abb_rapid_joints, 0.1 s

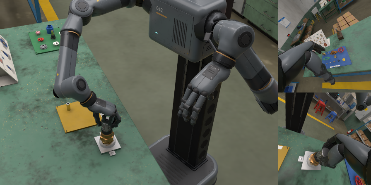R joints 85 31 -105 64 -35 68 69, 497 29 119, 0 -1 -100, -74 67 0, 33, tips 16 21 123, 26 71 124, 6 71 124, -14 42 56. L joints 14 63 31 128 71 -109 26, 452 405 430, 0 0 -100, -100 0 0, 96, tips 17 13 122, 29 -106 123, 6 -107 125, -18 -107 121. Torso joints 702. Base. Camera 1121 857 1106, -54 -56 -63, -73 68 2
T_ROB_R: MoveAbsJ [84.8,31.1,-105.5,64.4,-34.6,68.0,69.3], vmax, fine, tool0;
T_ROB_R: g_MoveTo 32.9;
T_ROB_R: Set_thumb [15.6,21.5,123.4];
T_ROB_R: Set_index [25.7,71.0,124.5];
T_ROB_R: Set_middle [5.6,70.7,124.2];
T_ROB_R: Set_ring [-13.5,42.4,56.3];
T_ROB_L: MoveAbsJ [14.2,63.4,31.0,128.4,71.4,-109.4,26.4], vmax, fine, tool0;
T_ROB_L: g_MoveTo 96.0;
T_ROB_L: Set_thumb [16.8,12.6,122.0];
T_ROB_L: Set_index [29.1,-106.0,123.5];
T_ROB_L: Set_middle [5.6,-106.9,124.6];
T_ROB_L: Set_ring [-18.0,-107.0,121.0];
Set_torso [702.1];
Set_base [0.0,0.0,0.0];

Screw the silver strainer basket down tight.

T_ROB_R: MoveAbsJ [85.3,40.7,-107.5,79.2,-33.5,46.1,89.9], vmax, fine, tool0;
T_ROB_R: g_MoveTo 17.7;
T_ROB_R: Set_thumb [19.1,37.0,120.4];
T_ROB_R: Set_index [24.7,62.5,122.7];
T_ROB_R: Set_middle [5.6,65.3,122.9];
T_ROB_R: Set_ring [-13.3,41.7,57.0];
T_ROB_L: MoveAbsJ [14.0,63.3,30.9,128.5,71.2,-109.3,26.3], vmax, fine, tool0;
Set_torso [703.7];
